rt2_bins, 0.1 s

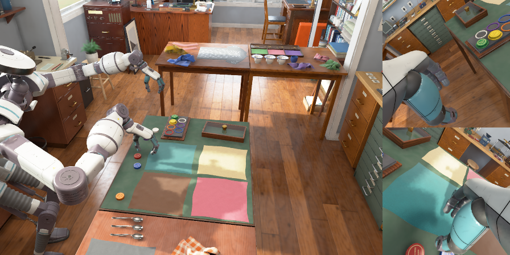R 729 -142 882, 1 0 -100, 94 -33 1, 56, tips 21 20 153, 30 96 154, 5 96 154. L 820 470 924, 0 1 -100, -94 33 0, 54, tips 22 -21 154, 30 -95 155, 6 -96 154. Base. Camera 741 -1430 1849, 15 82 -55, 98 -18 0

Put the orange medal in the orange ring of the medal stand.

0 119 113 128 128 128 128 135 128 128 128 128 128 128 128 128 128 128 128 128 128 128 128 138 128 128 128 128 128 128 128 128 128 128 128 128
